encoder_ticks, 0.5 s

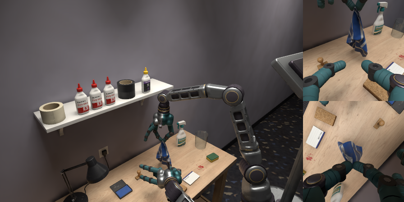R joints 46 -1 -22 90 -8 71 -13, 209 -805 1198, 1 -2 -100, 58 -81 2, 0, tips 0 -17 233, 37 124 232, 0 10 236, -37 125 232. L joints -9 102 85 79 -57 52 41, 343 -636 1091, -55 -73 -41, -80 60 -1, 41, tips 0 36 232, 37 -164 206, 0 -33 234, -37 -164 206. Torso joints 62. Camera 1111 103 2103, -60 -68 -42, -75 66 -1
2574,2034,1796,3074,1960,2856,1902,0,0,-17,233,37,124,232,0,10,236,-37,125,232,1944,3208,3015,2952,1400,2641,2518,41,0,36,232,37,-164,206,0,-33,234,-37,-164,206,62

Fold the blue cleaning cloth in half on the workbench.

2561,1903,1815,3125,1905,2947,1798,0,0,-8,229,37,124,232,0,-4,230,-37,125,232,1839,3275,3060,2658,1717,2897,2169,41,0,36,232,37,-164,207,0,-33,234,-37,-164,207,63
